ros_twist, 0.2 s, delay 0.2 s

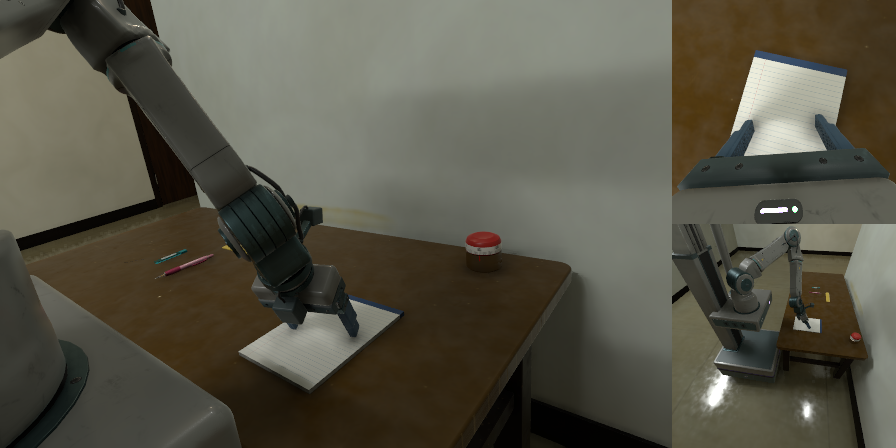R 459 121 477, 46 15 -88, 31 -95 0, 88. Camera 89 -287 807, 69 65 -31, 65 -75 -13

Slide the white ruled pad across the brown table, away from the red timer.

twist: {linear: {x: 0.007, y: 0.014, z: 0.082}, angular: {x: 0.00, y: -0.01, z: 0.12}}
gripper: {position: 0.088}
